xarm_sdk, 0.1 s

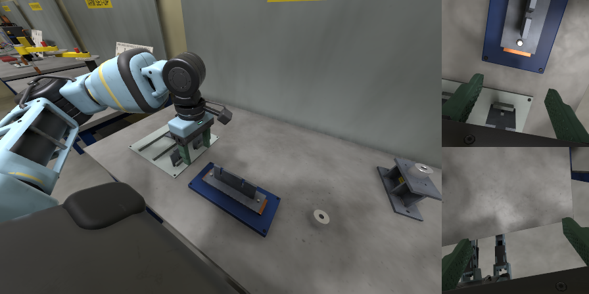R 383 -295 285, 0 0 -100, 0 -100 0, 110. L 417 276 121, 0 -1 -100, -100 0 0, 76. Base. Head 34 42. Camera 200 47 417, 61 42 -67, 56 -83 0
right.set_servo_cartesian([382.7, -295.2, 284.9, -180.0, -0.1, 0.0])
right.set_gripper_position(850)
left.set_servo_cartesian([417.4, 276.2, 120.6, 179.7, -0.4, -90.0])
left.set_gripper_position(587)
base.move(0.0, 0.0, 0.0)
head.move(34.1, 42.1)

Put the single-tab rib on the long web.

right.set_servo_cartesian([382.9, -295.4, 284.9, -180.0, -0.1, 0.0])
left.set_servo_cartesian([416.0, 328.3, 110.6, 179.4, 0.0, -90.0])
base.move(-0.1, 0.2, 0.0)
